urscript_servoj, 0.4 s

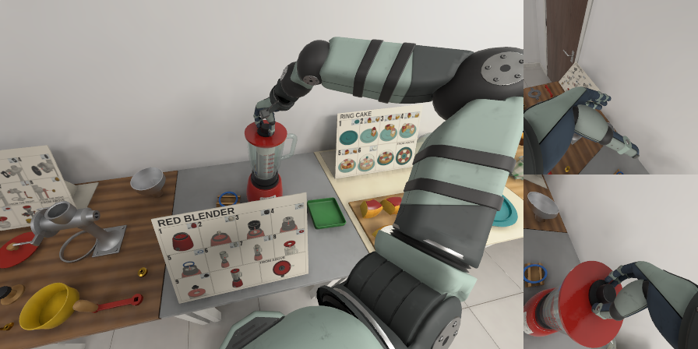R joints 151 43 37 100 49 -13 -42, 552 -282 361, 1 -1 -100, 99 10 1, 40, tips 13 13 105, 20 66 105, 5 66 104, -8 34 56. L joints 168 48 67 80 73 -23 31, 490 264 693, 55 -77 -33, -70 -64 32, 81, tips 13 10 103, 18 -89 104, 3 -89 105, -11 -90 102. Torso joints 799. Base. Head -28 49. Camera 121 -36 709, 58 -32 -75, -48 -88 0
servoj([2.6291, 0.7563, 0.6505, 1.7373, 0.8560, -0.2209, -0.7360]) # right
rq_move(128) # right
set_thumb([0.013, 0.013, 0.105]) # right
set_index([0.020, 0.066, 0.105]) # right
set_middle([0.005, 0.066, 0.104]) # right
set_ring([-0.008, 0.034, 0.056]) # right
servoj([2.9281, 0.8309, 1.1758, 1.3994, 1.2823, -0.4048, 0.5324]) # left
rq_move(0) # left
set_thumb([0.013, 0.010, 0.103]) # left
set_index([0.018, -0.089, 0.104]) # left
set_middle([0.003, -0.089, 0.105]) # left
set_ring([-0.011, -0.090, 0.102]) # left
set_torso([0.799])
set_base([0.000, 0.000, 0.0000])
set_head([-0.4966, 0.8485])

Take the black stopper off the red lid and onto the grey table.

servoj([2.6349, 0.7503, 0.6500, 1.7280, 0.8641, -0.2382, -0.7386]) # right
rq_move(157) # right
set_thumb([0.013, 0.018, 0.105]) # right
set_index([0.020, 0.061, 0.105]) # right
set_middle([0.005, 0.061, 0.105]) # right
servoj([2.9281, 0.8297, 1.1754, 1.3978, 1.2823, -0.4054, 0.5318]) # left
set_base([0.000, 0.000, -0.0001])
set_head([-0.4950, 0.8485])
